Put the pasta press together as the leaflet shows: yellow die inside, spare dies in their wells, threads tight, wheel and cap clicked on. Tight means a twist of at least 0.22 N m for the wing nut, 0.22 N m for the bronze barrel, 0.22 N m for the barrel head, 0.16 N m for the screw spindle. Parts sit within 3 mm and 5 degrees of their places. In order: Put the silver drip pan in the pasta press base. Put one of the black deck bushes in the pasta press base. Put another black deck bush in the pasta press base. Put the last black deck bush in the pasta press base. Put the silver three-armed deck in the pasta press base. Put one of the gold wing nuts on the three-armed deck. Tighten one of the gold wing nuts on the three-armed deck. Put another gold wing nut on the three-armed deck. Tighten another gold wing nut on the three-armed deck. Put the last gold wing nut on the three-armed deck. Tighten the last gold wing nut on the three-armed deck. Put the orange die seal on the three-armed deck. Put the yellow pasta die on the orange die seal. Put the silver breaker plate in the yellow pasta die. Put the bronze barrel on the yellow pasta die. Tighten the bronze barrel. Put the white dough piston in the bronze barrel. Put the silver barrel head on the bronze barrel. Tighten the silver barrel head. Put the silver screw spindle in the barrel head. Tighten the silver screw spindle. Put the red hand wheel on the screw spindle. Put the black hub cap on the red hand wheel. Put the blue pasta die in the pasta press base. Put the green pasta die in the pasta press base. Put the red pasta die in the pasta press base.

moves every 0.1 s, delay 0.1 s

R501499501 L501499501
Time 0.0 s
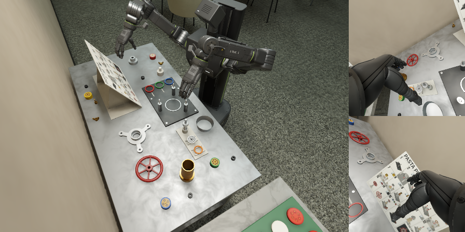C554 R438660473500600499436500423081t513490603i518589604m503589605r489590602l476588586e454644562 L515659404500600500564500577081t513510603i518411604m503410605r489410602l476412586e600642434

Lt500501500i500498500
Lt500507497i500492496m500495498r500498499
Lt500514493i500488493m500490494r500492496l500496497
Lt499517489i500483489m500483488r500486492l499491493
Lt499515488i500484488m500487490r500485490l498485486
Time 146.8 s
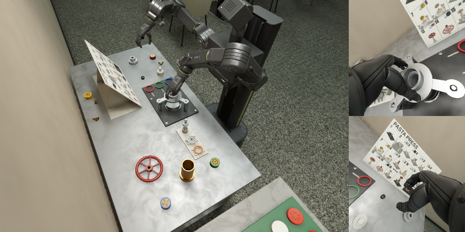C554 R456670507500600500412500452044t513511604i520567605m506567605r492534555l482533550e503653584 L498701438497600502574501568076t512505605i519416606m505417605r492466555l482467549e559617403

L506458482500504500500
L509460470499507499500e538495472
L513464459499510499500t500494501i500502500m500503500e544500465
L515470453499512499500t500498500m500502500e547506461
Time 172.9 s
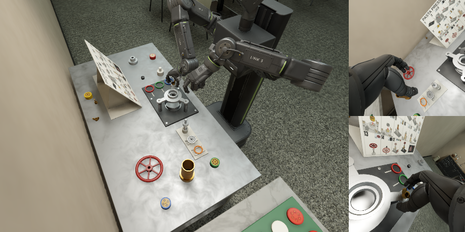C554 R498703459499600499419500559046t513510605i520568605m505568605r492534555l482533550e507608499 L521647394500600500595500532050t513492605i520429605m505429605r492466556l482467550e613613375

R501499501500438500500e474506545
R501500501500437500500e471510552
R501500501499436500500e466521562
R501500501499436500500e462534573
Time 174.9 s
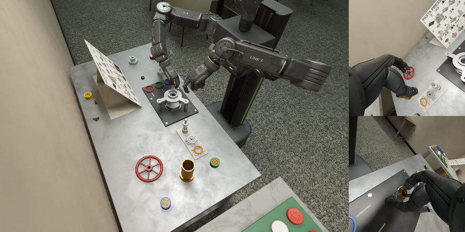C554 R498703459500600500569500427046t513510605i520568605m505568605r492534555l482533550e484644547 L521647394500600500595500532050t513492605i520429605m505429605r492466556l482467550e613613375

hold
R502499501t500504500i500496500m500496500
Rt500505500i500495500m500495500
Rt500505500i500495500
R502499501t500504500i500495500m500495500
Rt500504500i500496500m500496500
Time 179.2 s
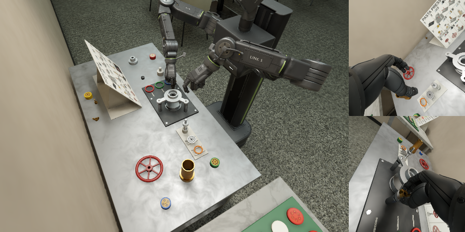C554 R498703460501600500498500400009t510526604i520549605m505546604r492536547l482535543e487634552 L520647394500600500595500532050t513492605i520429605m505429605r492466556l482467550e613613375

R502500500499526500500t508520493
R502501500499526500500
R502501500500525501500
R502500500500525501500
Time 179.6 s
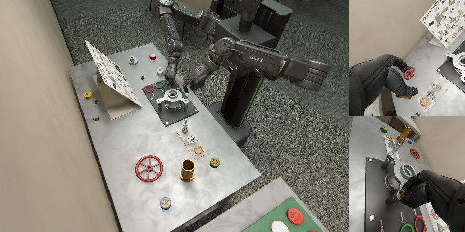C554 R498703460501600500471500404009t510526604i520549605m505546604r492536547l482535543e487635552 L520647394500600500595500532050t513492605i520429605m505429605r492466556l482467550e613613375

R502500500500525500500t509520493
R502501499500526500500
R502501499500526500500
R503501499500526500500
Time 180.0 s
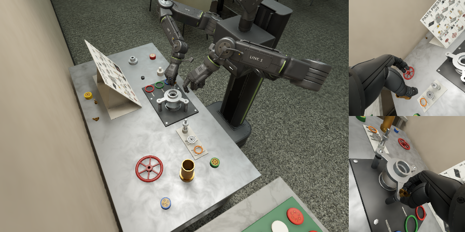C554 R498703460501600500446500416009t511526604i520549605m505546604r492536547l482535543e486636548 L520647394500600500595500532050t513492605i520429605m505429605r492466556l482467550e613613375

R503500499500526501500
R502500499500526501500
R502500499500526501500
R502501499500525500500
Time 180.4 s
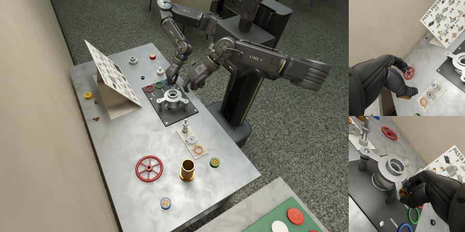C554 R498703460500600499422500437010t513526604i520549605m505546604r492536547l482535543e484637540 L520647394500600500595500532050t513492605i520429605m505429605r492466556l482467550e613613375

R502501499500525500500
R502500498500525500500
R502500498500526500500
R502500498501526501500
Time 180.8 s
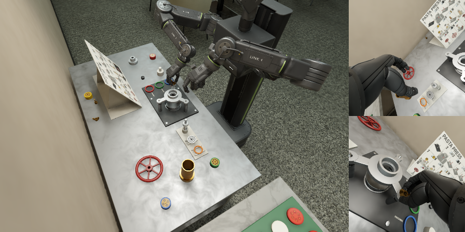C554 R498703460500600499410500457010t514526604i520549605m505547604r492536547l482535543e484636534 L520647394500600500595500532050t513492605i520429605m505429605r492466556l482467550e613613375

R502500498501526501500
R502500498501526501500i498491497m499491496
R501500499500526500500
R501500499500526500500
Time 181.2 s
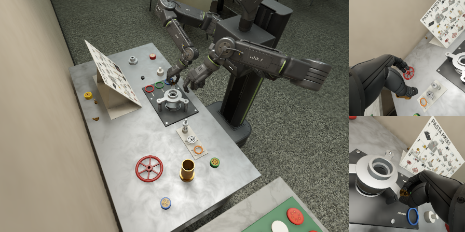C554 R498703460500600500401500484010t514526604i520549605m505547605r492536547l482535543e488625522 L521647394500600500595500532050t513492605i520429605m505429605r492466556l482467550e613613375

R501500499500526500500
R501500499500526500500
R501500498500526500500
R501500498500525500500t504519493m500492496
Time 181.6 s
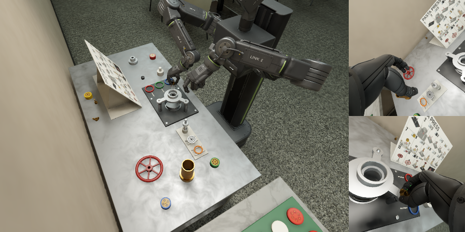C554 R498703460500600499401500515009t514527604i520549605m504547605r492536547l482535543e494617512 L521647394500600500595500532050t513492605i520429605m505429605r492466556l482467550e613613375

R501500498501525501500
R501500499501525501500
R501500499500526500500
R501500499500526500500
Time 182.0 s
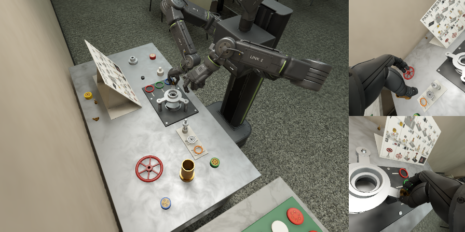C554 R498703460500600500407500538009t514527604i520549605m504547605r492536547l482535543e498614506 L521647394500600500595500532050t513492605i520429605m505429605r492466556l482467550e613613375

R500500499500524500500
R500500499500520500500
R500500499500514500500t503518493i498490496
hold
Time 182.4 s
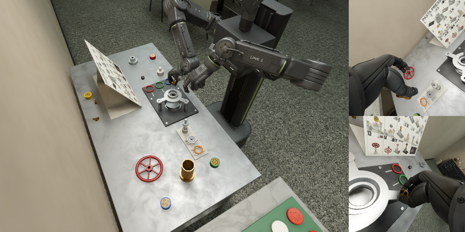C554 R498703460500600500420500560009t514527604i520550605m504547605r492536547l482535543e501613501 L521647394500600500595500532050t513492605i520429605m505429605r492466556l482467550e613613375

R500501499500504500500
hold
hold
hold
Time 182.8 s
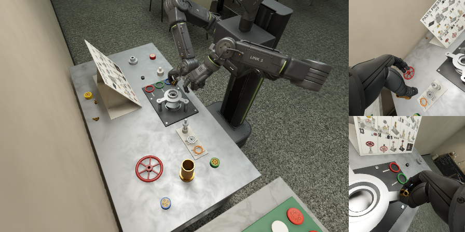C554 R498703460499600500425499566009t513527604i520549605m504547605r492536547l482535543e502613500 L521647394500600500595500532050t513492605i520429605m505429605r492466556l482467550e613613375

R500500501
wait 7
Rt502513496i498493498m500493497
Rt500504499i499498499m500498499
Rt500499500i500501500m500501500
Rt500499500i500501500m500502500
Rt501498500i500502500m500502500
Rt501498500i500502500m500502500
Rt501494500i500507500m500508500r500500501l500500501
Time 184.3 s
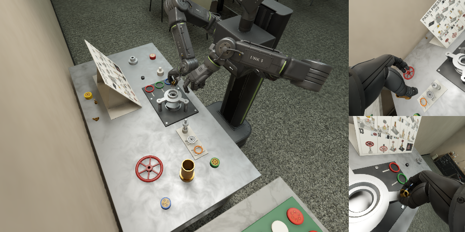C554 R498703460500600500425500566014t512525604i520551605m503550605r492536547l482535543e502612500 L521647394500600500595500532050t513492605i520429605m505429605r492466556l482467550e613613375

Rt500489500i500514500m501516500r500499503l500499503
Rt500486500i500520499m501518500r500498506
R501499502t499491500i500512500m501512500l501498504
Ri500504500m501505500r500500503l500500503
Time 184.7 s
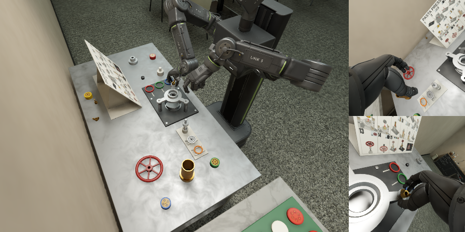C554 R498703460500600500425500566037t513515604i520564605m504564605r492534550l482534545e502613500 L521647394500600500595500532050t513492605i520429605m505429605r492466556l482467550e613613375

Rr500501503
Rr500500502l500500501
Rr500500502l500499502
hold
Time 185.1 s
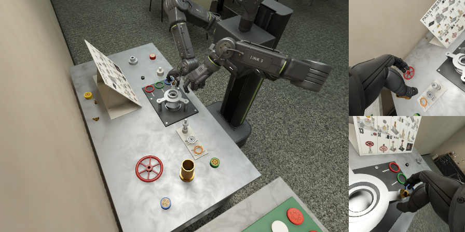C554 R498703460500600500425500566046t512510604i520569605m505569605r492534555l482534548e502612501 L521647394500600500595500532050t513492605i520429605m505429605r492466556l482467550e613613375

R500500500r500500501
R500500500500498500500e505496497
R500500500500489500500e513487496
R500499501500478500500e514483501
R501499501500462500500e506485512
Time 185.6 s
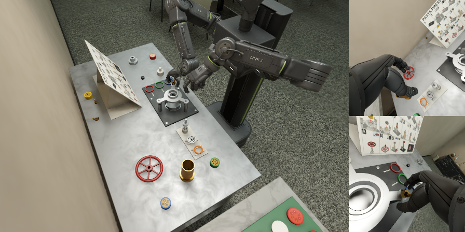C554 R498703460500600500422500562046t512510604i520569605m505569605r492534556l482533550e504611500 L521647394500600500595500532050t513492605i520429605m505429605r492466556l482467550e613613375

R501499502500449500500e496490525
R501499502500441500500e485496537
R501499502499438500500e482499544
R501499501499437499500e472510555
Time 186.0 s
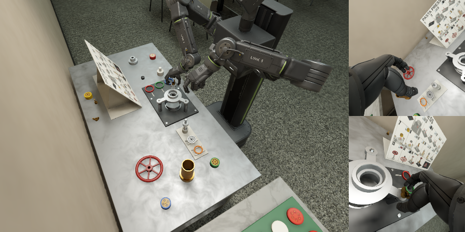C554 R498703460500600500401500514046t512510604i520569605m505569605r492534556l482533550e504607506 L521647394500600500595500532050t513492605i520429605m505429605r492466556l482467550e613613375

R502500501499436499500e464526568
R502500501499436499500e459544579
R501500502499436500500e463554584
R499500502499437500500e473557580
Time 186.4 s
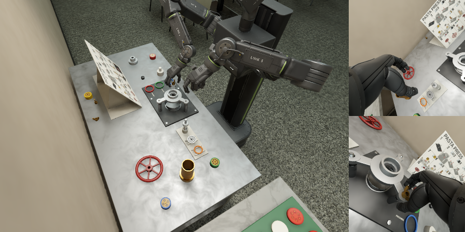C554 R499703460501600501415502447046t512510604i520569605m505569605r492534556l482533550e495612525 L521647394500600500595500532050t513492605i520429605m505429605r492466556l482467550e613613375

R498500502499437500500e483554570
R498500502499436500500e491547556
R499500501498437499500e496535538
R498500500498438499500e496532523
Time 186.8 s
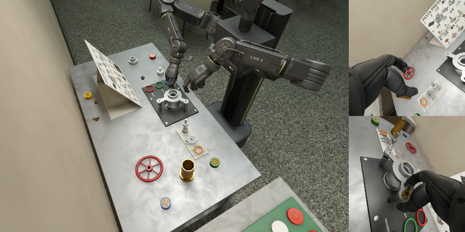C554 R499703460501600503469503405046t512510604i520569605m505569605r492534556l482533550e488629547 L521647394500600500595500532050t513492605i520429605m505429605r492466556l482467550e613613375

R498500499498440499500e493533510
R498500499498440499500e490536498
R500499500498440498500e489534487
R501499500498446497500e490529481
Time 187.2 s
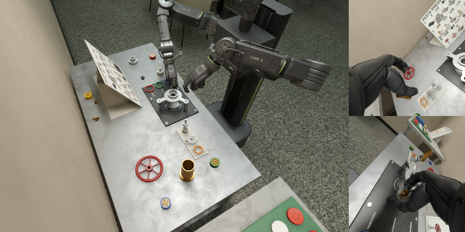C554 R498703460499600502542502409046t512510604i520568605m505568605r492534556l482533550e485641551 L520647394500600500595500532050t513492605i520429605m505429605r492466556l482467551e613613375

R502499500499455497500e492521479
R502498500499470498500e495513483
Re497506488
hold
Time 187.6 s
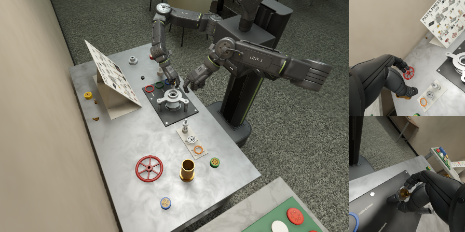C554 R498703460500600501573500432046t512510604i520568605m505569605r492534556l482533550e484646547 L520647394500600500595500532050t513492605i520429605m505429605r492466556l482467551e613613375

Rt500503500i500498500m500498500
Rt500505500i500495500m500495500
R501500500t500505500
Rt500504500i500495500m500495500
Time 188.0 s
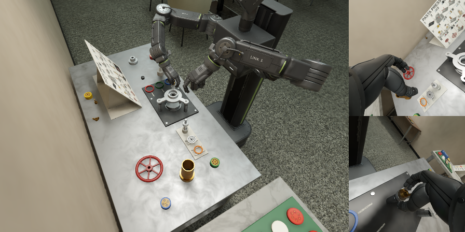C554 R498703460501600501575500434040t512513604i520565605m505566605r492534556l482533550e483646546 L521647394500600500595500532050t513492605i520429605m505429605r492466556l482467551e613613375

Rt500504500i500495500m500496500
Rt500504500i500495500m500496500
Rt500504500i500496500m500496500
Rt500504500i500496500m500496500
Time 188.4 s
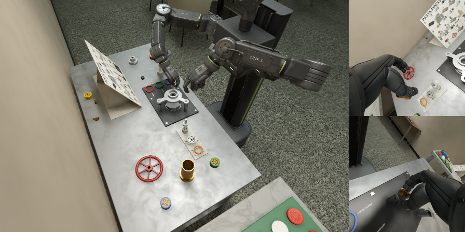C554 R498703460501600501575500434030t512518604i520560605m505560605r492534556l482533550e483646546 L521647394500600500595500532050t513492605i520429605m505429605r492466556l482467551e613613375

Rt500504500i500496500m500496500
Rt500504500i500496500m500496500
Rt500504500i500496500m500496500
Rt500504500i500496500m500496500
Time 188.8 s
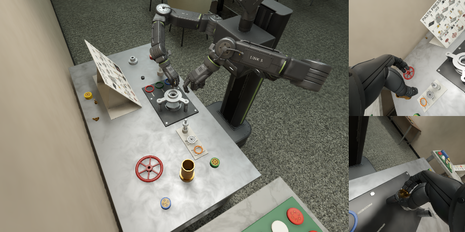C554 R498703460501600501575500434021t513522604i520555605m505556605r492534556l482533550e483646546 L521647394500600500595500532050t513492605i520429605m505429605r492466556l482467551e613613375

Rt500504500i500496500m500496500
Rt500504500i500495500m500496500
Rt500504500i500495500m500496500
Rt500499500i499500500m500495500
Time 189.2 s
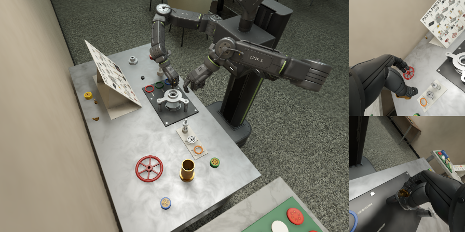C554 R498703460501600501575500434013t513526605i521551606m505551605r492534556l482533550e483646546 L521647394500600500595500532050t513492605i520429605m505429605r492466556l482467551e613613375

Rt501507498i499497499m500498499r500500499
Rt501516495i498493497m500495497r500500497l501500498
Rt502517494
Rt501515495m500495497
Ri499492497m500494497r500500498l500500498
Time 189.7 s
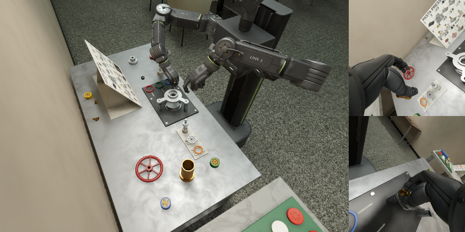C554 R498703460501600501575500434011t513527604i520550605m505550605r492534553l483533548e483646546 L520647394500600500595500532050t513492605i520429605m505429605r492466556l482467551e613613375

Rm500493497r500500498
Rr500500498l500500498
hold
Rr500500498l500501498
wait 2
R501500501500501500500r500501498l500501498
R501500501500505500500
R501500501500511500500
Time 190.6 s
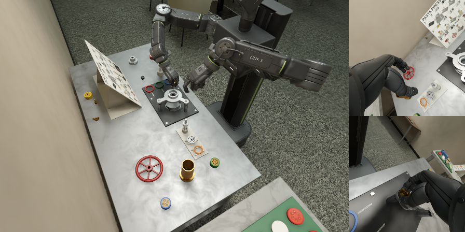C554 R498703460501600501575500434010t513527604i521550605m506550605r492534549l482534544e483646546 L521647394500600500595500532050t513492605i520429605m505429605r492466556l482467551e613613375

R501501501500517500500
R500501501500522500500t502515495i498493498r500501499
R500501501500524500500t503517495i498492498m499492497
R500501501500525500500t504519493i498492497m499491496
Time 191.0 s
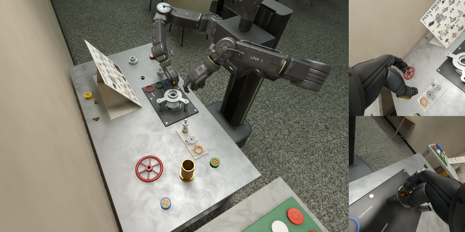C554 R498703460501600501564500423010t511527604i521549605m506550605r492535548l482535543e484646549 L521647394500600500595500532050t513492605i520429605m505429605r492466556l482467551e613613375

R500501500500526500500t505520492i497490496m499490495r499501500
R500501500500526500500t506520492
R500500500500526500500
R500500500500526500500t503517493m500493497
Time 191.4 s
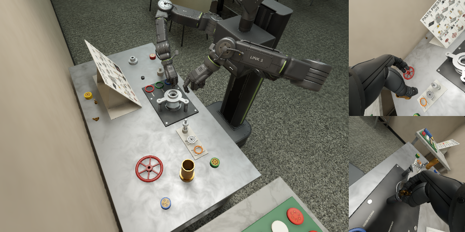C554 R498703460501600501537500407005t511531603i520547604m505548604r491536547l482535543e486642553 L521647394500600500595500532050t513492605i520429605m505429605r492466556l482467551e613613375

R500500500500526500500
R500500501499526500500
R500500501499526501500
R500500500500526501500
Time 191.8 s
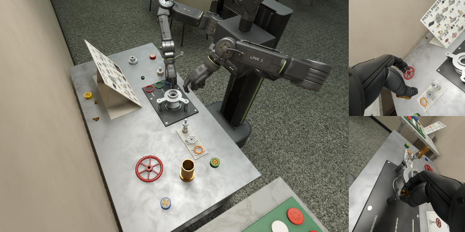C554 R498703460501600501513500401005t511531603i520548604m505548604r491536547l482535543e487639554 L521647394500600500595500532050t513492605i520429605m505429605r492466556l482467551e613613375

R500501500500526500500
R500501500500526500500
R499501500500526500500
R499500501500526500500
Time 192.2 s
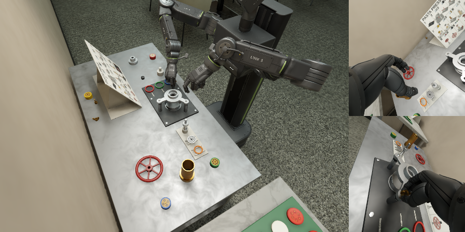C554 R498703460501600500485500401005t510531603i520547604m505548604r491536547l482535543e487638554 L521647394500600500595500532050t513492605i520429605m505429605r492466556l482467551e613613375

R499500501500526500500
R499501501500526500500
R499501501500526501500
R499501501500526501500
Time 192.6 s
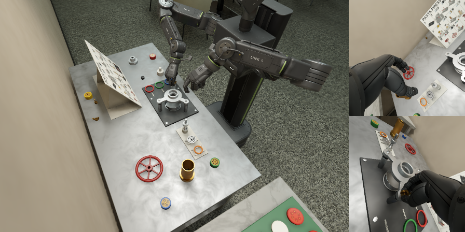C554 R498703460501600500458500409005t510531603i520548604m505548604r491536547l482535543e486639551 L521647394500600500595500532050t513492605i520429605m505429605r492466556l482467551e613613375

R499501501500526501500
R499501501500526500500
R499501501500526500500
R499501501500526500500
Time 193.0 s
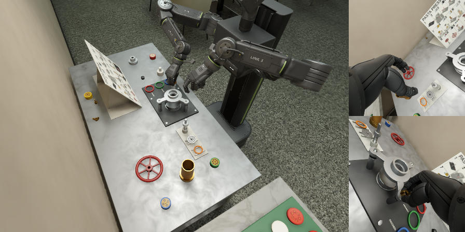C554 R498703460501600499435500424005t510531603i520547604m506548604r491536547l482535543e484640546 L521647394500600500595500532050t513492605i520429605m505429605r492466556l482467551e613613375

R499501501500526500500
R499501502501526500500t506518493
R500501502501526500500
R500501502501527500500t505518493m499493497
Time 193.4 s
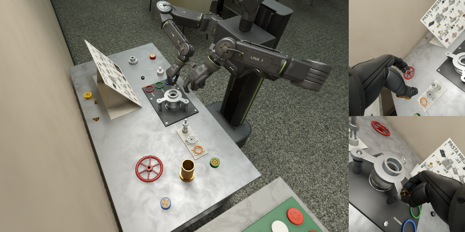C554 R498703460501600498416500445004t510531603i519546604m505547604r491536547l482535543e483640539 L521647394500600500595500532050t513492605i520429605m505429605r492466556l482467551e613613375

R500501501501527501500
R500501502501527501500
R499501502501526501500
R499501502500526500500
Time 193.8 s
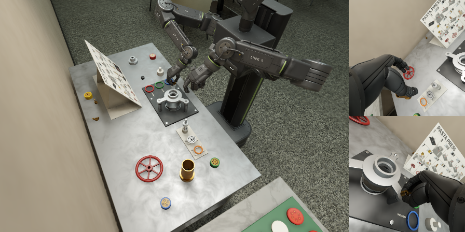C554 R498704460500600499403500475003t508532603i519546604m505547604r491536547l482535543e487627525 L521647394500600500595500532050t513492605i520429605m505429605r492466556l482467551e613613375

R499500502500526500500
R499500502500526500500
R500501503501526500500
R500501503501526500500t509517494i499494498m500492496
